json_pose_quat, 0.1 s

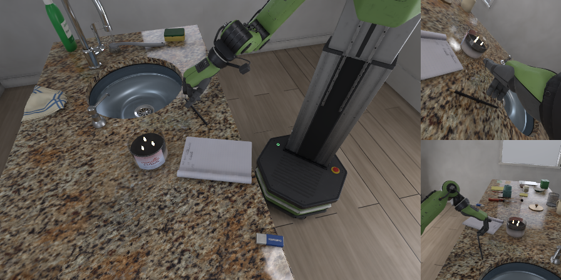R 487 -383 981, -1 -17 -99, 80 -60 9, 0, tips 66 94 82, 19 42 116, 5 42 111, -11 43 112. Camera 941 -23 1490, -51 -35 -78, -54 84 -2
{"arm": {"position": [0.487, -0.383, 0.981], "rotation": [0.073, 0.893, 0.443, -0.041], "gripper": 0.000, "thumb": [0.066, 0.094, 0.082], "index": [0.019, 0.042, 0.116], "middle": [0.005, 0.042, 0.111], "ring": [-0.011, 0.043, 0.112]}}

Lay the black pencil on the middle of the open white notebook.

{"arm": {"position": [0.487, -0.382, 0.981], "rotation": [0.074, 0.893, 0.443, -0.042], "gripper": 0.008, "thumb": [0.061, 0.026, 0.120], "index": [0.016, 0.088, 0.128], "middle": [0.006, 0.039, 0.086], "ring": [-0.010, 0.035, 0.089]}}
